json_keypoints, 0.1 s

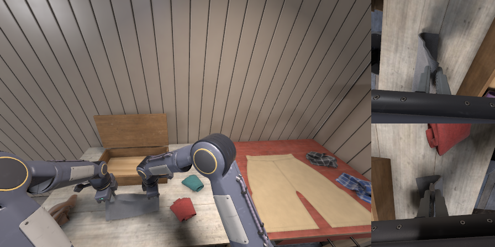R 392 124 141, 0 0 -100, -99 -17 0, 7. L 393 334 141, 0 0 -100, 98 18 0, 10. Base. Camera 61 -5 796, 83 -6 -56, -8 -100 0
{"right": {"points": [392.3, 124.0, 261.4, 405.7, 126.5, 141.4, 379.3, 121.9, 141.3]}, "left": {"points": [392.7, 333.9, 261.2, 407.4, 336.8, 141.3, 378.1, 331.6, 141.2]}, "base": [0.0, 0.0, 0.000]}

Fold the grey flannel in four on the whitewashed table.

{"right": {"points": [400.6, 115.5, 287.6, 414.2, 117.2, 167.7, 387.3, 114.0, 167.6]}, "left": {"points": [401.3, 329.4, 288.3, 413.8, 331.1, 168.3, 388.9, 328.0, 168.3]}, "base": [0.0, -0.1, 0.000]}
